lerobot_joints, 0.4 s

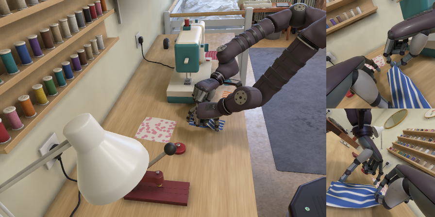R joints 34 62 46 79 27 20 -107, 749 -83 49, 38 41 -83, 47 69 56, 0, tips 15 36 139, 16 50 140, 7 37 65, -9 36 57, -23 35 52. L joints -45 67 -39 99 -18 -24 47, 728 -15 28, 22 -24 -95, -96 12 -25, 71, tips 16 17 140, 15 -101 141, 6 -35 80, -9 -32 70, -22 -32 63. Torso joints 462. Camera 677 841 674, 20 -81 -55, -98 -19 -8
{"right_j1.pos": 33.8, "right_j2.pos": 62.0, "right_j3.pos": 46.1, "right_j4.pos": 79.3, "right_j5.pos": 27.2, "right_j6.pos": 19.7, "right_j7.pos": -107.0, "right_grip.pos": 0, "right_thumb_x.pos": 15.1, "right_thumb_y.pos": 35.9, "right_thumb_z.pos": 138.9, "right_index_x.pos": 16.0, "right_index_y.pos": 50.5, "right_index_z.pos": 139.9, "right_middle_x.pos": 7.2, "right_middle_y.pos": 37.1, "right_middle_z.pos": 65.4, "right_ring_x.pos": -8.9, "right_ring_y.pos": 36.4, "right_ring_z.pos": 57.3, "right_little_x.pos": -23.3, "right_little_y.pos": 35.4, "right_little_z.pos": 52.0, "left_j1.pos": -45.2, "left_j2.pos": 66.5, "left_j3.pos": -39.0, "left_j4.pos": 98.7, "left_j5.pos": -18.0, "left_j6.pos": -24.4, "left_j7.pos": 47.4, "left_grip.pos": 62, "left_thumb_x.pos": 15.8, "left_thumb_y.pos": 17.4, "left_thumb_z.pos": 139.7, "left_index_x.pos": 15.2, "left_index_y.pos": -101.4, "left_index_z.pos": 140.9, "left_middle_x.pos": 6.2, "left_middle_y.pos": -35.4, "left_middle_z.pos": 80.0, "left_ring_x.pos": -8.7, "left_ring_y.pos": -32.4, "left_ring_z.pos": 70.2, "left_little_x.pos": -22.3, "left_little_y.pos": -31.8, "left_little_z.pos": 62.8, "t1.pos": 461.6}

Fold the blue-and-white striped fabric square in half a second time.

{"right_j1.pos": 33.8, "right_j2.pos": 62.0, "right_j3.pos": 46.1, "right_j4.pos": 79.3, "right_j5.pos": 27.2, "right_j6.pos": 19.7, "right_j7.pos": -107.0, "right_grip.pos": 0, "right_thumb_x.pos": 16.0, "right_thumb_y.pos": 45.9, "right_thumb_z.pos": 135.9, "right_index_x.pos": 17.2, "right_index_y.pos": 40.6, "right_index_z.pos": 135.8, "right_middle_x.pos": 7.1, "right_middle_y.pos": 36.9, "right_middle_z.pos": 65.8, "right_ring_x.pos": -8.8, "right_ring_y.pos": 36.1, "right_ring_z.pos": 57.7, "right_little_x.pos": -23.2, "right_little_y.pos": 35.1, "right_little_z.pos": 52.3, "left_j1.pos": -45.8, "left_j2.pos": 66.8, "left_j3.pos": -39.4, "left_j4.pos": 99.8, "left_j5.pos": -16.9, "left_j6.pos": -25.4, "left_j7.pos": 46.9, "left_grip.pos": 65, "left_thumb_x.pos": 13.8, "left_thumb_y.pos": 20.3, "left_thumb_z.pos": 138.9, "left_index_x.pos": 15.2, "left_index_y.pos": -101.6, "left_index_z.pos": 140.9, "left_middle_x.pos": 6.2, "left_middle_y.pos": -35.4, "left_middle_z.pos": 80.1, "left_ring_x.pos": -8.7, "left_ring_y.pos": -32.4, "left_ring_z.pos": 70.3, "left_little_x.pos": -22.3, "left_little_y.pos": -31.8, "left_little_z.pos": 62.9, "t1.pos": 461.4}
